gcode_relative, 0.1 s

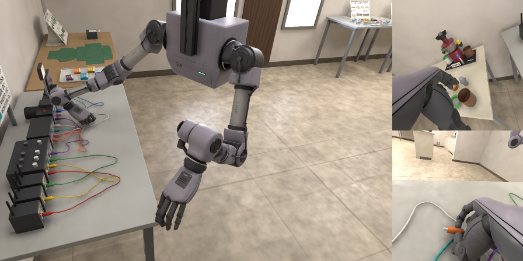R 253 -594 15, -30 -17 -94, -33 94 -7, 0, tips 15 39 108, 22 59 109, 5 45 64, -12 42 57, -28 40 52. L 521 322 263, 0 0 -100, -100 0 0, 96, tips 15 12 123, 26 -106 124, 5 -106 125, -16 -106 122, -40 -102 103. Base. Camera 906 663 897, -66 -49 -57, -63 77 6

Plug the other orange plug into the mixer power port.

T1 G91 G1 X0.5 Y0.3 Z1.1
T1 M100 (thumb) -1.0 -4.0 2.0
T1 M100 (index) 0.0 3.0 2.1
